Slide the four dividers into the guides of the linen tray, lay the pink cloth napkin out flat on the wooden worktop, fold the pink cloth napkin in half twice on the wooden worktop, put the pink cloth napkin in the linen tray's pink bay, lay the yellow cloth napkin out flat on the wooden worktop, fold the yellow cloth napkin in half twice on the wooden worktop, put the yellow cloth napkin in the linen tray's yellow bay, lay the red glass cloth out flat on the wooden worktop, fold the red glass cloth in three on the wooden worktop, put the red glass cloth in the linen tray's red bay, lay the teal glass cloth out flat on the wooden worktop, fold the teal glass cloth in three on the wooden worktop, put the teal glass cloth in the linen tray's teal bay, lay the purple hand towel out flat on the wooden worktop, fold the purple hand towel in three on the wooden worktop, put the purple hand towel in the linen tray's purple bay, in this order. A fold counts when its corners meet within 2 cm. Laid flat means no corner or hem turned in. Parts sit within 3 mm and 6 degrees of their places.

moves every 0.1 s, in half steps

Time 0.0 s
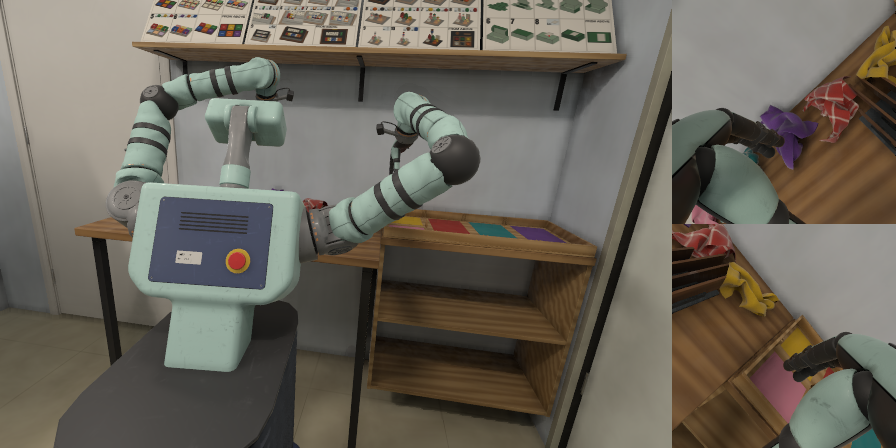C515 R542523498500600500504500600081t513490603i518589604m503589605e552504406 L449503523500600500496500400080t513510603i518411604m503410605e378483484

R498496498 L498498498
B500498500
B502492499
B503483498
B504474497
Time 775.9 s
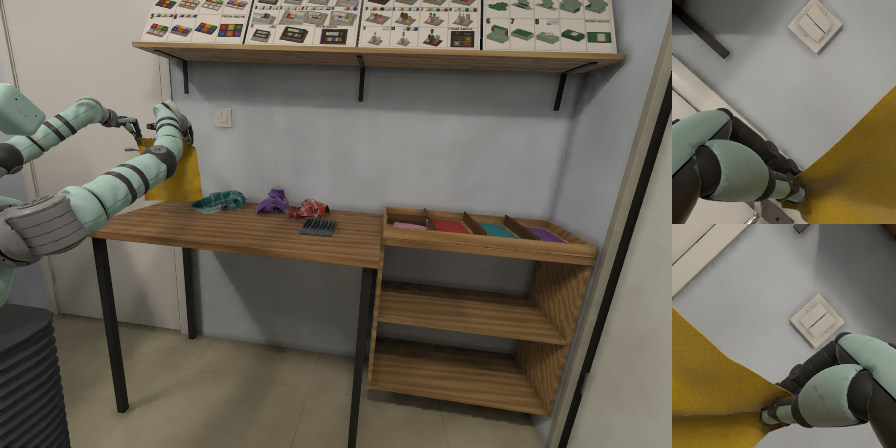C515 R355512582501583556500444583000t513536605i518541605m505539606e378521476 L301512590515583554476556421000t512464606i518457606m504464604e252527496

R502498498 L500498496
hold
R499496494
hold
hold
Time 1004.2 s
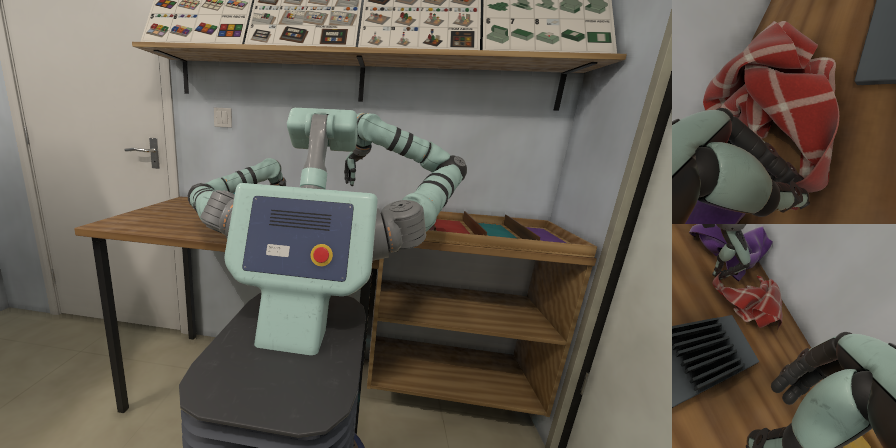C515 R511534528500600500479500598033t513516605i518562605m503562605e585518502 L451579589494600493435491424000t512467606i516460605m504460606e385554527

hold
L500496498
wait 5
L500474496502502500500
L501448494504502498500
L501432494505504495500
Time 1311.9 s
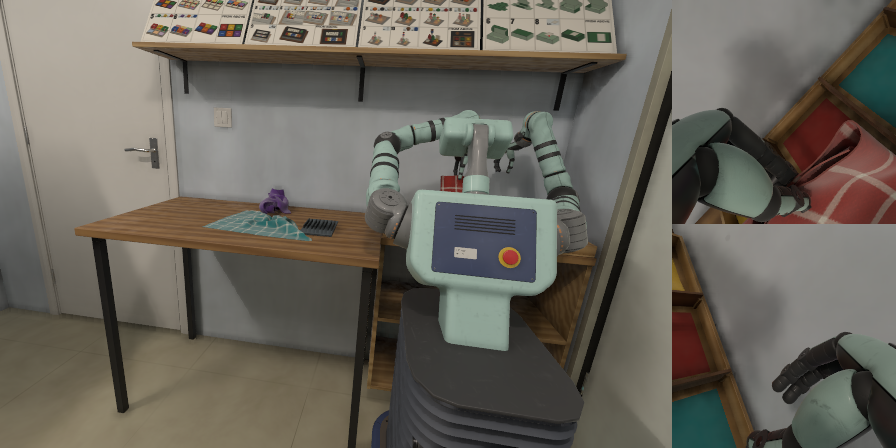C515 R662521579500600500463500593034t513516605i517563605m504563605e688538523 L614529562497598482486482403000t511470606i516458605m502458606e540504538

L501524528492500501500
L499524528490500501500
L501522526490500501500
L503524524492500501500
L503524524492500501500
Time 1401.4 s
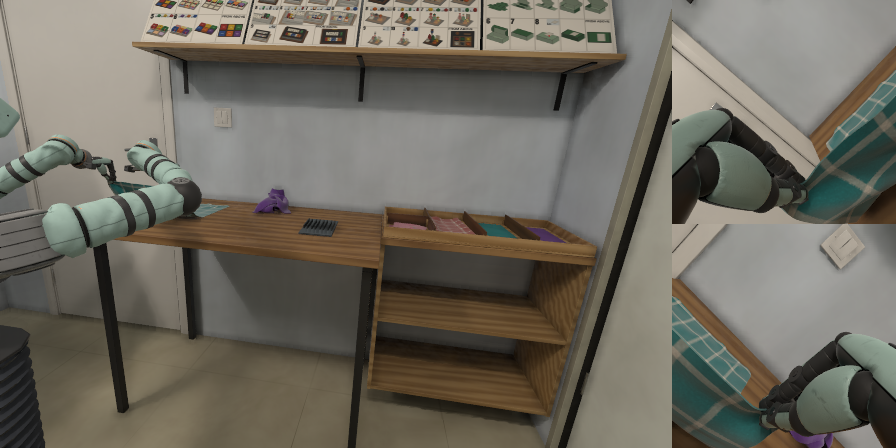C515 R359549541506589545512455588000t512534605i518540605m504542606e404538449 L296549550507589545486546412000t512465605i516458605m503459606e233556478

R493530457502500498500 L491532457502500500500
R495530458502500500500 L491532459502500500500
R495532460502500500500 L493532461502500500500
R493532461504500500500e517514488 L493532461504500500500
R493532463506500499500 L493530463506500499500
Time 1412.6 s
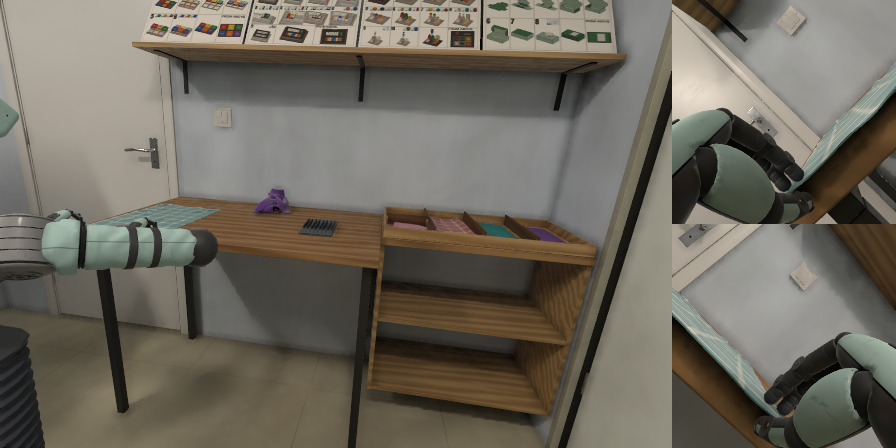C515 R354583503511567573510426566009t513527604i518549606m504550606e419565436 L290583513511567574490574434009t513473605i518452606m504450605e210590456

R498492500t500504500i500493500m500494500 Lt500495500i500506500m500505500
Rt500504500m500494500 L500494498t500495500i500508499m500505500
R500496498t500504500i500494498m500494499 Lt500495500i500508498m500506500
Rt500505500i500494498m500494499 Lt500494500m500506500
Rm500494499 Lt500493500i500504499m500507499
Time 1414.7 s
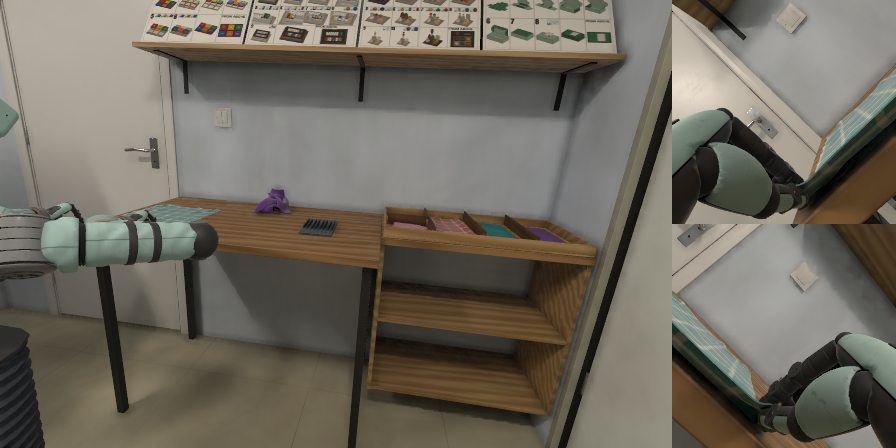C515 R354578505510570571510429569000t513533605i519542605m504540605e419560437 L290578514510570571490572431000t510468605i514458605m503459606e212588459

R501472510484502502500 L501472510484500502500m501505497
R501470510484502502500 L501472508484500502500
R501472508488500501500 L501474506488500503500e512480519
R500478504492498501500e500476504 L503478506492500503500
R500488500494500501500e500484502 L502486502494500501500
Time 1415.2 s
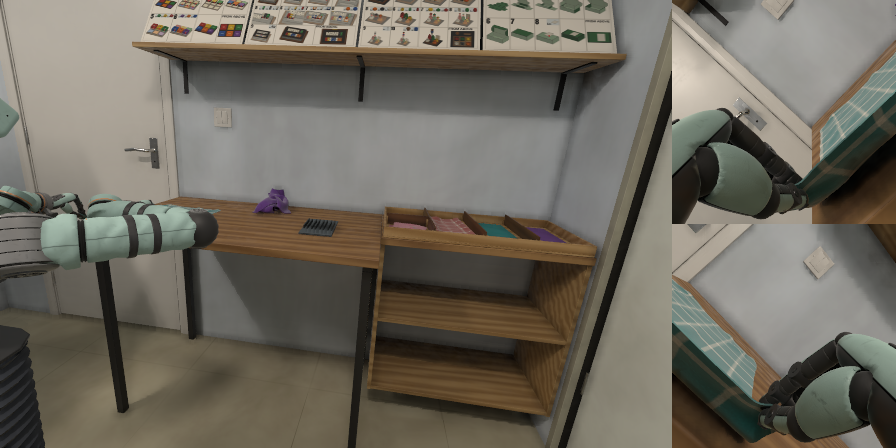C515 R354572507509578561511438578000t513533605i519542605m504540605e418553438 L290572517508578562489562422000t510468605i514458605m503460606e216584464

R500494498498500500500
hold
hold
hold
R501490508494500501500 L499490506496500500500
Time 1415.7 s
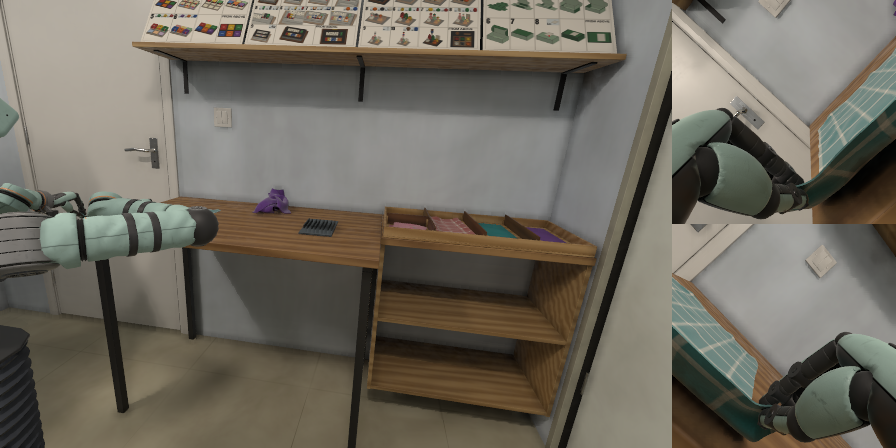C515 R354571507509579561511439578000t513533605i519542605m504540605e418552438 L290571517508579561489561422000t510468605i514458605m503460606e217583464

R502482514488500501500 L501482512488500501500
R502476518482498502500 L504474516482502502500
R502474520476498505500 L506472517476502505500
R503472522472498505500 L506470519474502505500
R505472524472498503500 L505470524474502503500
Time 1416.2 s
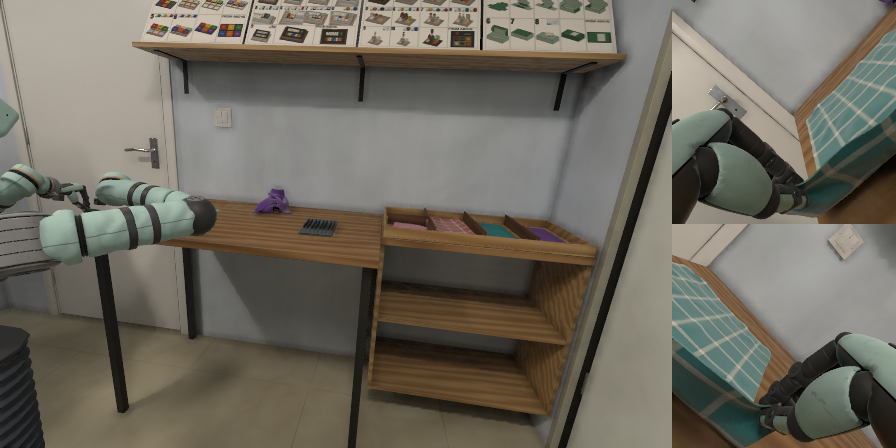C515 R355567513506589544512455589000t513534605i519542605m504540605e417546440 L292566521506589545486546412000t510468605i514458605m503460606e223577470

R503474524474500503500 L503476526474502503500
R503478526474500503500 L505480526474500503500
R503482528474500503500 L505482528474500503500
R505486528474500505500 L505484528474500505500
R505486528474500505500 L506488530474500505500
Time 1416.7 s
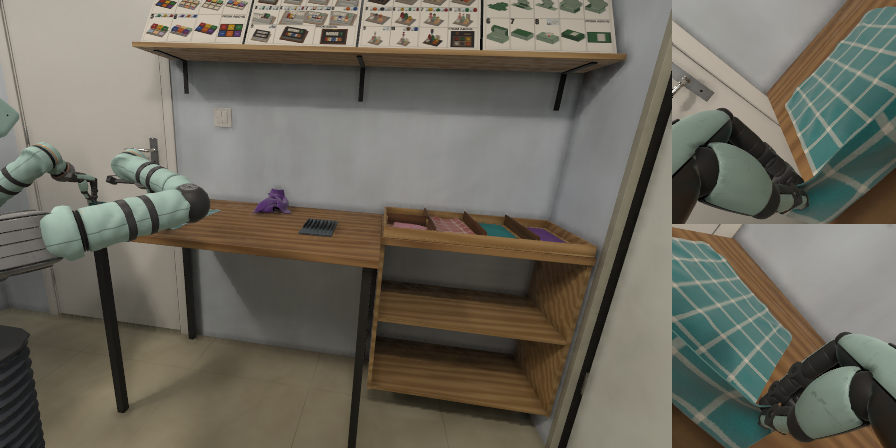C515 R356562520503598520513480597000t513534605i519542605m504540605e411540445 L293562529503598521484521404000t511468605i514458605m503460606e231566475

R506486530474500503500 L506488530474500503500
R506488532474500503500 L504488532474500503500
R506490532474500503500 L504488532474500505500
R506492532474500503500 L506490532474500505500
R508494531476500503500 L506492532476500503500
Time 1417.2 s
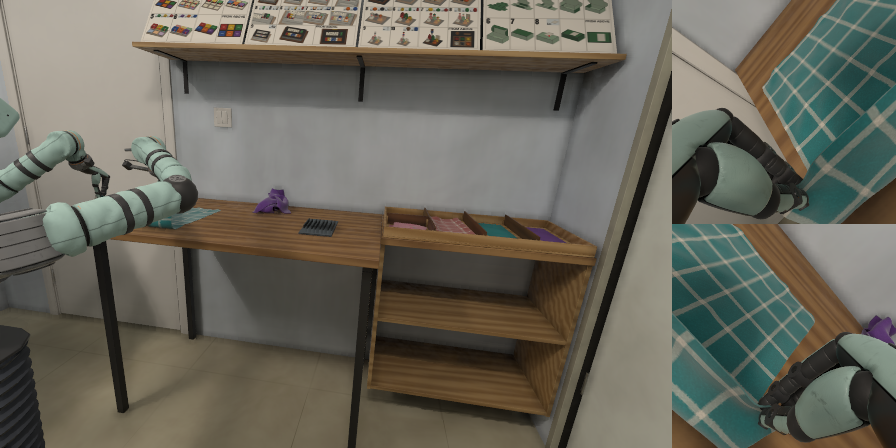C515 R358560528499600493513507599000t513534605i519542605m504540605e400536452 L294560538498600494484494402000t511468605i514458605m503460605e242555479

R507494527482500502500 L505492528482500502500
R505494522488500501500 L502494520488500503500
R501494510494500501500 L499496508494500503500t503482494
hold
hold
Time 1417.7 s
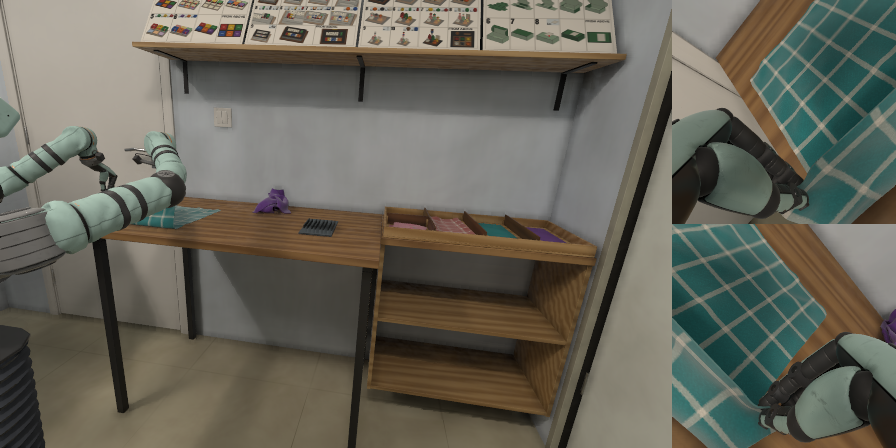C515 R359560533497598482512518598000t513534605i519542605m504540605e392535455 L295559543496598483484483403000t511468605i514458605m503460605e249549479

L500496496
hold
hold
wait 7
R499496494 L497496494
R499496492 L497496492 B502500500
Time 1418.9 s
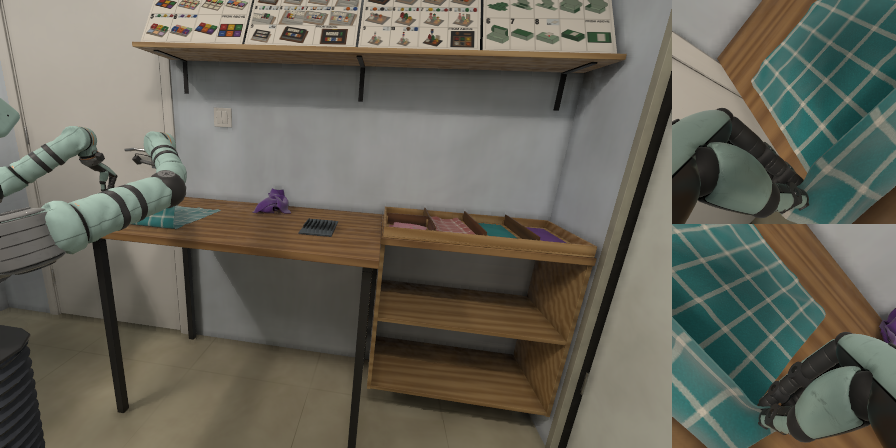C515 R359560533498598483513517598000t513534605i519542605m504540605e392535455 L295559543496599484484483403000t511468605i514458605m503460605e249549479

R499498490 L499498488 B503500500
R497500490 L499500488 B504500500
R496498486 L498496486 B505500500
R498494484 L498494484 B507500500
R498496482 L496496480 B508500500
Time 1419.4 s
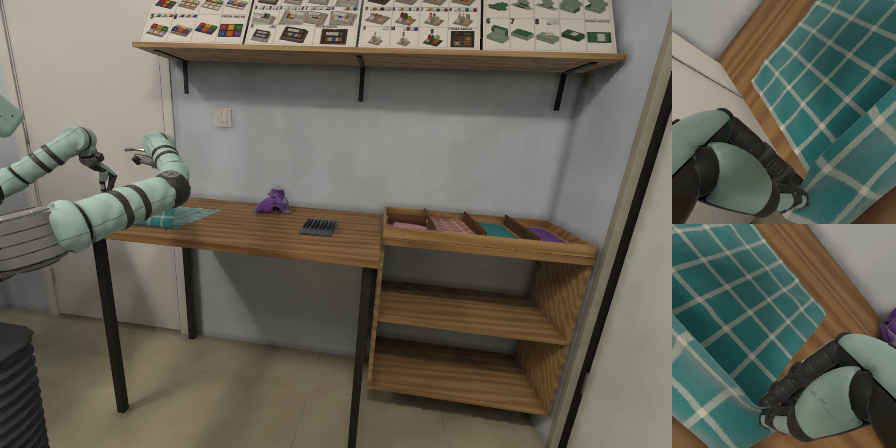C515 R359560533498599483513517598000t513534605i519542605m504540605e395535457 L295559542496599484484484403000t511468605i514458605m503460605e248550482

R496498480 L495498478 B509500500
R495496478 L495498478 B509500500
R497496476 L495496476 B510500500
R497496472 L495494472 B512499500
R497496472 L495496472 B513499500
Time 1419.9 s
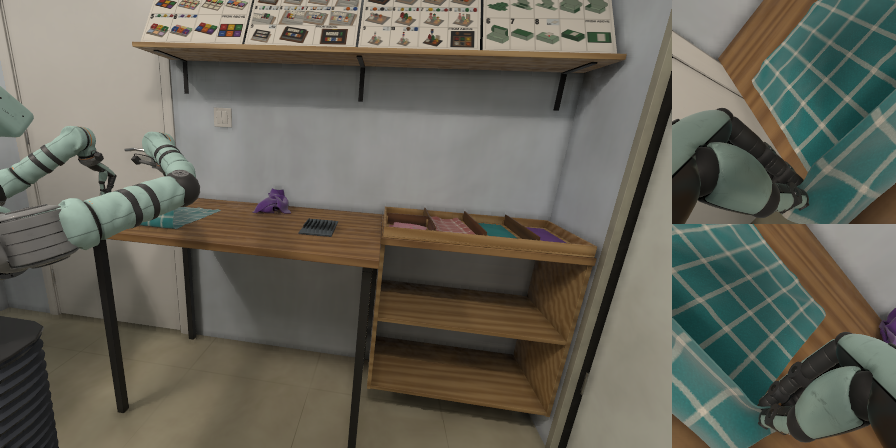C515 R359560533498599483513517598000t513534605i519542605m504540605e400534460 L295559542497599484484484403000t511468605i514458605m503460605e244552487

R497498474 L497498472 B513500499
R495498472 L494498470 B513500499
R492496469 L492496469 B514500500
R494496466 L494494466 B515500500
R496496466 L494496466 B516500500
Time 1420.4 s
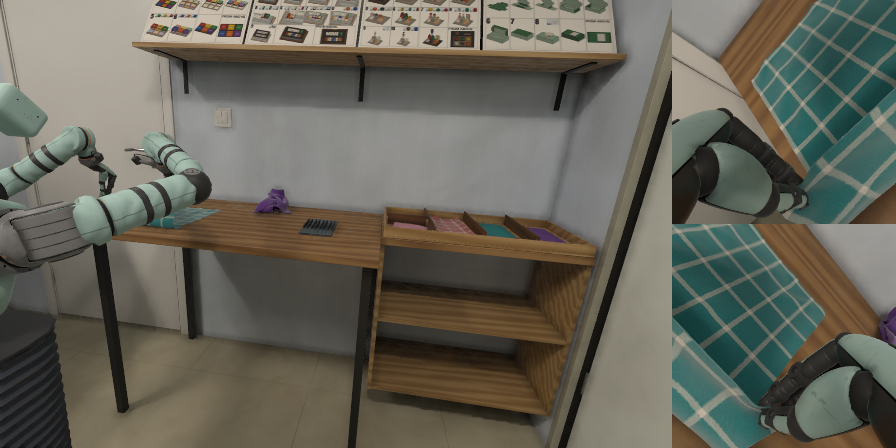C515 R359560533498599483513517598000t513534605i519542605m504540605e406534464 L295559542496599484484484403000t511468605i514458605m503460605e239552494

R494496466 L494498466 B516500500
R494496466 L494496466 B516500500
R494496464 L494494464 B517499500
R494496464 L494496464e485502496 B517499500
R496498466 L496496464e486504498 B517500500
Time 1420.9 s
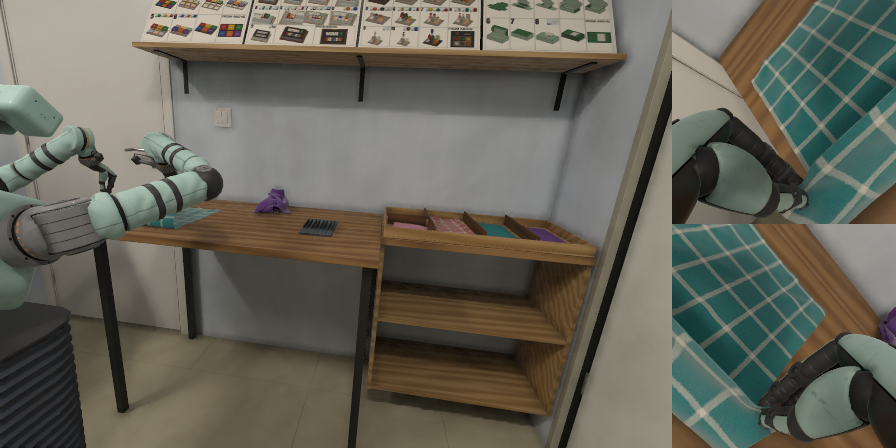C515 R359560533498599483513517598000t513534605i519542605m504540605e412532470 L295559542496599484484484403000t511468605i514458605m503460605e234551502

R494496464 L494496464 B517500499
R492496465 L494496464 B516500499
R496494466 L494494464 B516500500
R496496464 L494494464 B516500500
R494496466 L494496466 B516500500
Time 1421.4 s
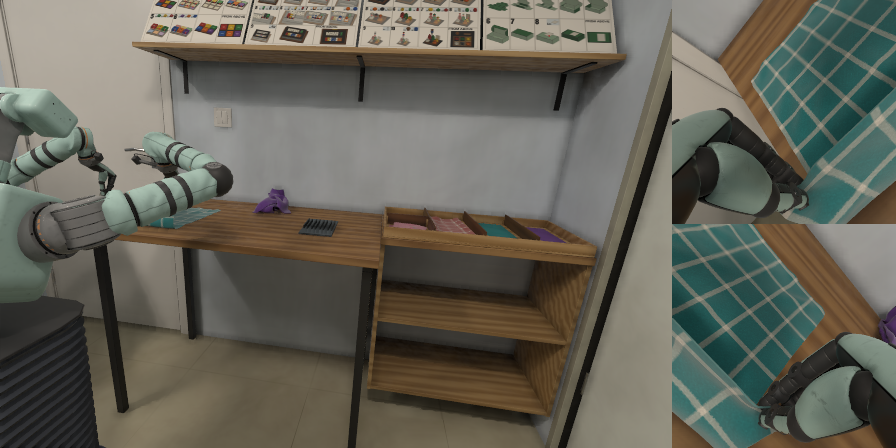C515 R359560532498599483513517598000t513534605i519542605m504540605e417530475 L295559542496599484483484403000t511468605i514458605m503460605e229548509

R494498468 L494498468 B516499500
R494498468 L494496470 B515499500
R496496468 L496496470e492500497 B514500500
R494494470 L494496468e494502497 B514500500
R495496472 L494496470 B513500500
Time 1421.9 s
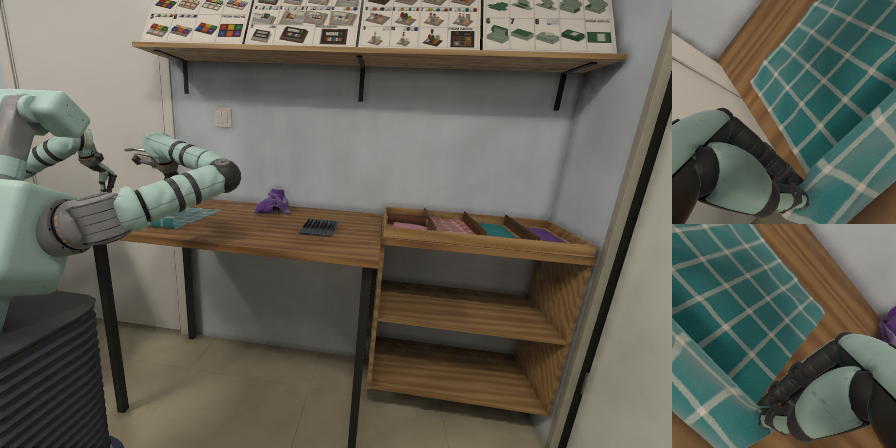C515 R359560532498599483513517598000t513534605i519542605m504540605e421528480 L295559542496599484484484403000t511468605i514458605m503460605e227545516

R495498474 L497498474 B512500499
R495498474 L497498476 B512500499
R497496476 L495496478 B511500500
R498496480 L496496480 B510500500
R496496480 L496496480 B509500500
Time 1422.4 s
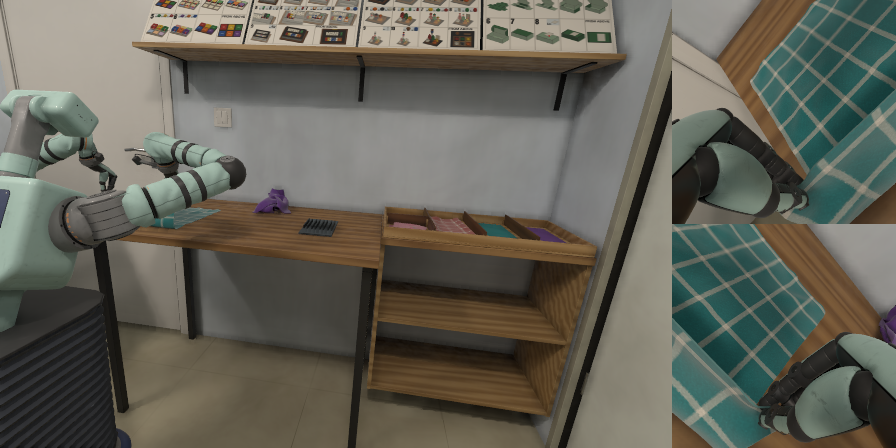C515 R359560532498599483513517598000t513534605i519542605m504540605e423526484 L296559542496599484483483403000t511468605i514458605m503460605e225542521

R496496484 L498496482 B507500500
R498496486 L498496484 B506500500
R498496486 L498494486 B505500500
R499498490 L499496490 B504500500
R499498492 L499498492 B503500500
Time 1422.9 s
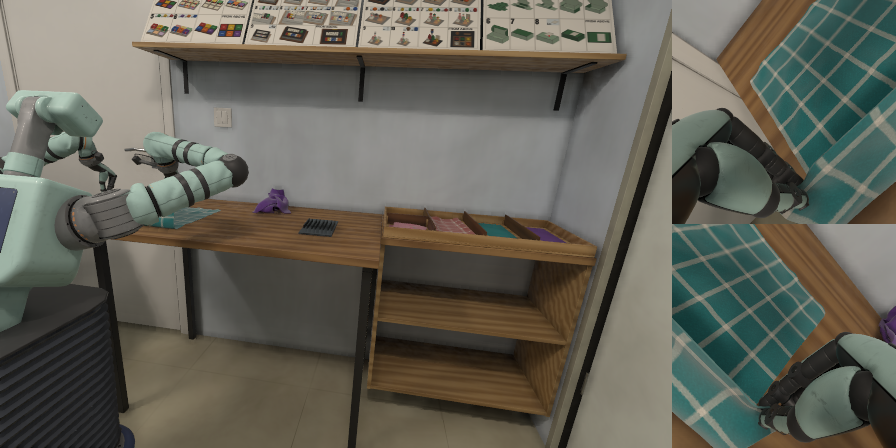C515 R359560532498599483513517598000t513534605i519542605m504540605e424525486 L296559542496599484483483403000t511468605i514458605m503460605e224541523

R499496494 B502500500
L498496496
R500496496
hold
hold
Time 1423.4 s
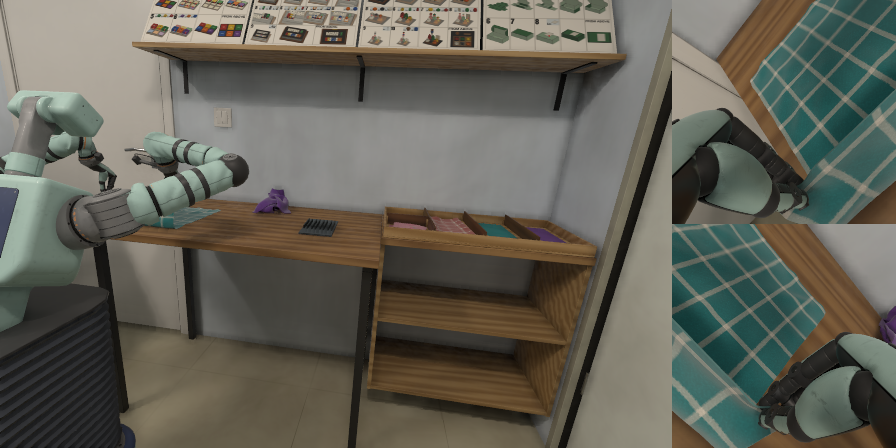C515 R359560532498598483513517598000t513534605i519542605m504540605e425525486 L295559542496599484483483403000t511468605i514458605m503460605e224540523

hold
R501498508496500500500 L501498508496500500500
R502498516492500501500 L504500516490500501500
R503500524486500502500t501514495 L505502524486500502500
R504500530482500502500 L506500530484500502500
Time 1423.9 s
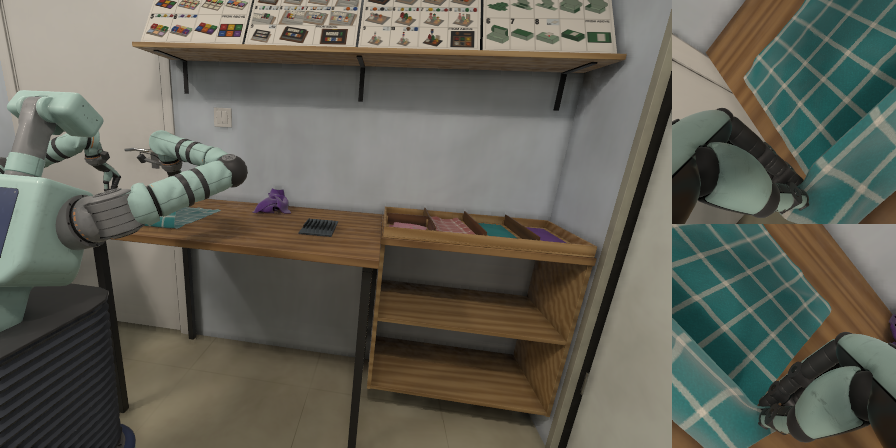C515 R360560537497597475513526596000t513534605i519542605m504540605e423525488 L296560546495597475484475405000t511468606i514458605m503460605e226541524

R506500534482500502500 L506500534482500504500
R506500534482498502500 L506500534482500504500
R504502534482498502500 L508502533482498502500e527496511
R504504534482500502500 L506504534482498502500
R504506532482500502500 L506508532482500502500
